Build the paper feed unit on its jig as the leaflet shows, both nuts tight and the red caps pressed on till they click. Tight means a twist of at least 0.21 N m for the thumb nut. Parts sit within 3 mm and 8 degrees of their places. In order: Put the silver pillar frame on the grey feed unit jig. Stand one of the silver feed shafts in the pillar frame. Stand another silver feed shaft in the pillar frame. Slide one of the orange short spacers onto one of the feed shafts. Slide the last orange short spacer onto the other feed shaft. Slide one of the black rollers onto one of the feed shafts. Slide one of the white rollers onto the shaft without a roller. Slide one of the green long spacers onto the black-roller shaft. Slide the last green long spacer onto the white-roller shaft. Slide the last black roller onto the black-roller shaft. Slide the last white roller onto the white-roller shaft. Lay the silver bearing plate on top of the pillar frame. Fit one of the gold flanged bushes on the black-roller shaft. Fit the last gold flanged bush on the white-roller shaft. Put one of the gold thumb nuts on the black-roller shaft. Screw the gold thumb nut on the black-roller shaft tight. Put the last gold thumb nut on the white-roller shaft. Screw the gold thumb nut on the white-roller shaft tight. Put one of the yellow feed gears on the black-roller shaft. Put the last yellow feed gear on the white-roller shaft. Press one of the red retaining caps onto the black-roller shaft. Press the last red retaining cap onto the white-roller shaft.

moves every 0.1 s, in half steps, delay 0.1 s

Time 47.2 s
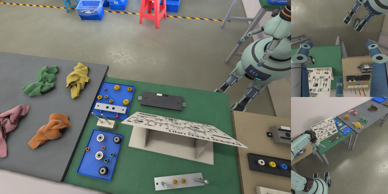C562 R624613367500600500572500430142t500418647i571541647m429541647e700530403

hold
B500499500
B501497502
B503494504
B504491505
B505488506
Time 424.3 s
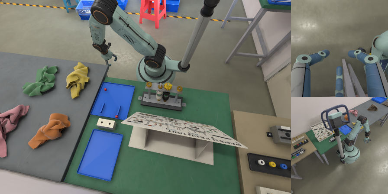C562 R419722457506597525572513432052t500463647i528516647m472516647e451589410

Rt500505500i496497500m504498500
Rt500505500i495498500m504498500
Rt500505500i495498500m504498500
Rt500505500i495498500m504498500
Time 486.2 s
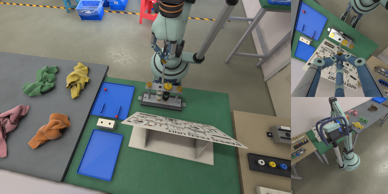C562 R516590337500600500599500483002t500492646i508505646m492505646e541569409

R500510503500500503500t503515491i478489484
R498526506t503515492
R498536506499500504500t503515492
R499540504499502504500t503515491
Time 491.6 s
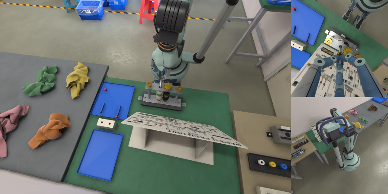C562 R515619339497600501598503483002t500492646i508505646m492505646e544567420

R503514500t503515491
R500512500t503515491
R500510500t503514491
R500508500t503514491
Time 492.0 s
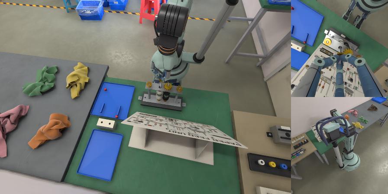C562 R516622339497600501598503483002t500492646i508505646m492505646e544567420

R500506500t503515491
Rt502515492i478489485
Rt502515492
Rt502515492
Rt502515492
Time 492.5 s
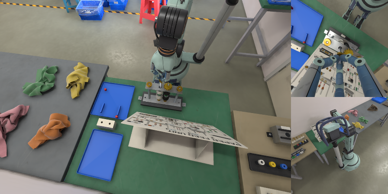C562 R516623338497600501598503483002t500492646i508505646m492505646e544567421

Rt502515491
Rt502515491
Rt502515491
Rt502515491i479489485
Rt502515491
Rt502515491m522489484
Rt502515491
Rt502515491
R500500500t502515492i479489486
R500506500t502515492
R500512500t502515492
R500518500t502515492i478489485
R500520500t503515491
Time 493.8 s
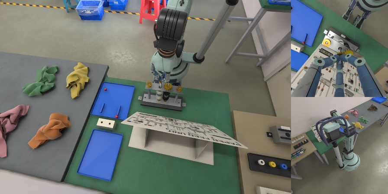C562 R516625338497600501598503483002t500492647i508505646m492505646e544567421

R500518500t503515491
R498512499t503515491
R499510502t503515491i479489485
R500510503t503515491
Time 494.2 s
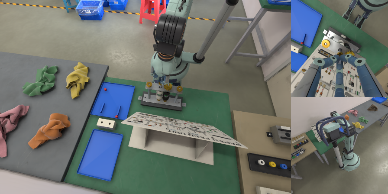C562 R515629338497600501598503483002t500492646i508505646m492505646e544567421

R502510501t503515491
R500510500t503514491
R498508499t503514491
R498508499t503514491
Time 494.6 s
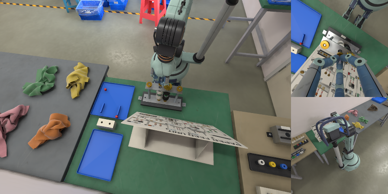C562 R515631339497600501598503483002t500492646i508505646m493505646e545567421

R500508500t502515492
R500508500t502515492
R498506499t502515492
R498508499t503515491
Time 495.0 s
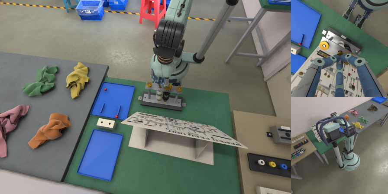C562 R515633339497600501598503483002t500492646i508505646m493505646e545567421

R499510502t503515491
R499510502t503515491
R499506502t503515492
Rt503515492
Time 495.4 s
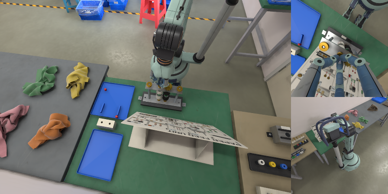C562 R515635339497600501598503483002t500492646i508505646m493505646e545567421

Rt503515492
Rt503515491
Rt503515491
Rt503515491
Rt503515492i479489486
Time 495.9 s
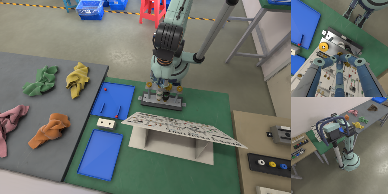C562 R515635339497600501598503483002t500492646i508505646m493505646e545567421

Rt503515492
Rt503515492
R503500500t503515491i478489485
R503502500t503515491
R502504501t503515491
R502506501t503515491i479489485
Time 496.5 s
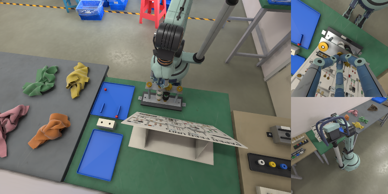C562 R515636339497600501598503483002t500492646i508505646m493505646e544567421

R500506500t503515492
R500506500t503515491
R500504500t503515491
R500504500t503515491
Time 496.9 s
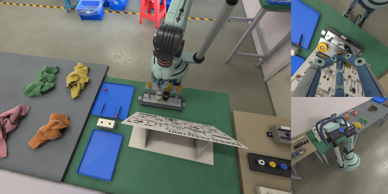C562 R515637339497600501598503483002t500492647i508505646m493505646e544567421

R500504500t503515492m521489485
R501504498t503515492
Rt503515491
Rt503515491i478489485
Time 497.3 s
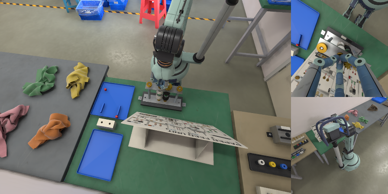C562 R516638339497600501598503483002t500492647i508505646m493505646e544567421

Rt503515491
Rt503515491i479489485
Rt503515491i479489486
Rt503515492
Rt503515491
Rt503515491i478489485
Rt502511493i483492489m516492489
Rt501504498i494497497m506497497
Rt500499500i501500500m499500500
Rt500497500i503502500m497502500
Rt500495500i504503500m496503500
Rt500491500i507504500m493504500
Rt500493500i505503500
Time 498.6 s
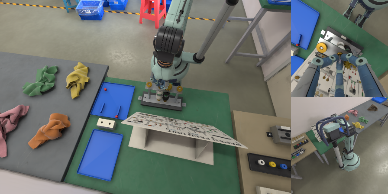C562 R516638338497600501598503483008t500488647i511506646m490506646e544567420

Rt500496500m496502500
hold
R500494500
R500486500
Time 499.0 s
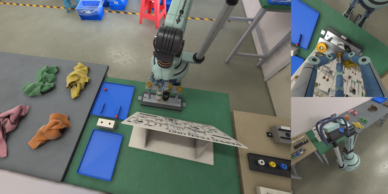C562 R516638338497600501598503483020t500482647i516509646m484509646e544567420

R500478500i499500500
R500470500
R500462500500500497500
R500458500t500494499i506503500m495503500
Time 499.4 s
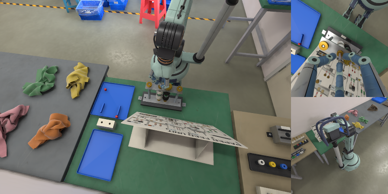C562 R516633338497600501598503483020t500482647i516509646m484509646e544567421

R499458502501500496500t500482499i516509500m485509500
R499464504501500496500t500483500
R499478502500500497500
hold
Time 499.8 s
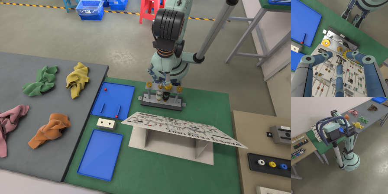C562 R516624339500600500598500483046t500468646i526516646m474515646e545567420

R500500500m498501500
hold
hold
B497500500
B489500500
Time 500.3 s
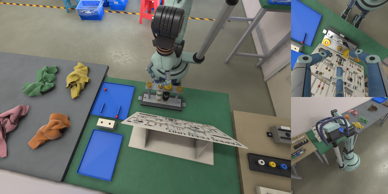C562 R516623339500600500598500483056t500464647i531518646m469518646e545567420

B477500499
B465500499
B455500499
B448500499
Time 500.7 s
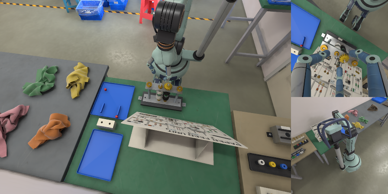C562 R517624348500600500598500482056t500464647i531518646m469518646e546567429

B442500498
B437500498
B434500498
B436500498
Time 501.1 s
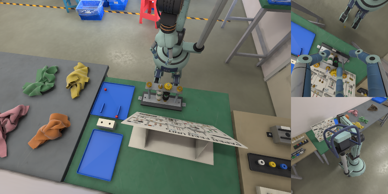C562 R521624372500600500598500482056t500464647i531518646m469518646e551567454

B440501498
B444501498
B451500499
B460500499
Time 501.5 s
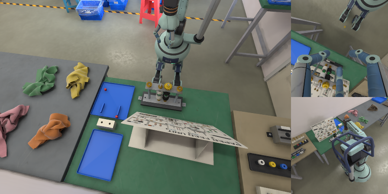C562 R525623399500600500598500481056t500464647i531518646m469518646e556567480

B471500499
B483500499
hold
hold
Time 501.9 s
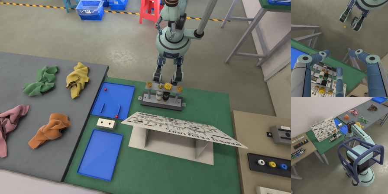C562 R528623413500600500598500481056t500464647i531518646m469518646e558567494

hold
hold
hold
hold
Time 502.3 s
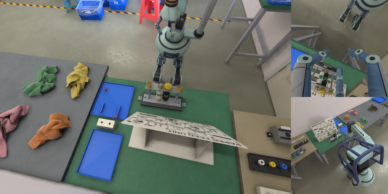C562 R527624413500600500598500481056t500464647i531518646m469518646e558567494

R501504498
R503522495500502500500
R507546487
R508572481503504500500
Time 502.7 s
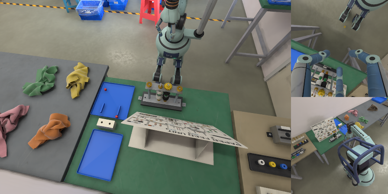C562 R528627412500600500598500480056t500464647i531518646m469518646e558567494

R510594480503506500500
R510606483503508500500
R509604487503508500500
R509602487503508500500
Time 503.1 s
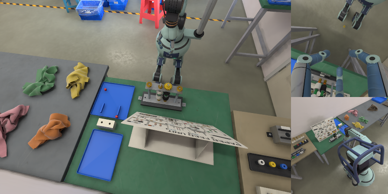C562 R530648408500600503597500476056t500464647i531518646m469518646e555568489

R509604487503508500500
R511602488506506499500
R510606490506506499500
R510606493503508500500
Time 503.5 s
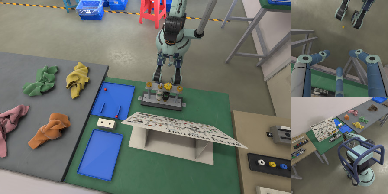C562 R532671405501600507596501471056t500464647i531518646m469518646e552570478

R512604497503508500500
R513604502504508501500
R512606504506508499500
R512606504506510499500
